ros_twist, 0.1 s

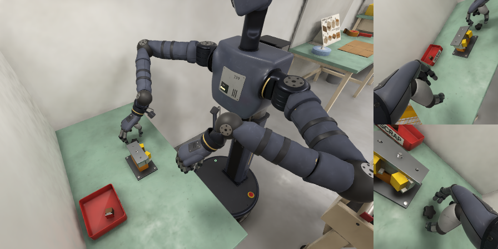R 530 -230 46, 0 0 -100, 100 -1 0, 57, tips 15 11 124, 24 83 126, 6 83 125, -10 41 66, -22 39 59. L 466 166 202, 0 0 -100, -84 54 0, 22, tips 15 -21 124, 16 -73 125, 7 -43 74, -10 -40 66, -22 -39 59. Base. Camera 688 466 737, -43 -60 -68, -81 59 -1

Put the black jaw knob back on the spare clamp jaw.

right_twist: {linear: {x: 0.001, y: -0.001, z: -0.018}, angular: {x: 0.00, y: 0.00, z: 0.00}}
right_gripper: {position: 0.058}
right_thumb: {thumb_x: 0.000, thumb_y: 0.000, thumb_z: 0.000}
right_index: {index_x: 0.000, index_y: 0.000, index_z: 0.000}
right_middle: {middle_x: 0.000, middle_y: 0.000, middle_z: 0.000}
right_ring: {ring_x: 0.000, ring_y: 0.000, ring_z: 0.000}
right_little: {little_x: 0.000, little_y: 0.000, little_z: 0.000}
left_twist: {linear: {x: 0.000, y: 0.000, z: 0.000}, angular: {x: 0.00, y: 0.00, z: 0.00}}
left_gripper: {position: 0.022}
left_thumb: {thumb_x: 0.000, thumb_y: 0.000, thumb_z: 0.000}
left_index: {index_x: 0.000, index_y: 0.000, index_z: 0.000}
left_middle: {middle_x: 0.000, middle_y: 0.000, middle_z: 0.000}
left_ring: {ring_x: 0.000, ring_y: 0.000, ring_z: 0.000}
left_little: {little_x: 0.000, little_y: 0.000, little_z: 0.000}
cmd_vel: {linear: {x: 0.000, y: 0.000}, angular: {z: 0.00}}
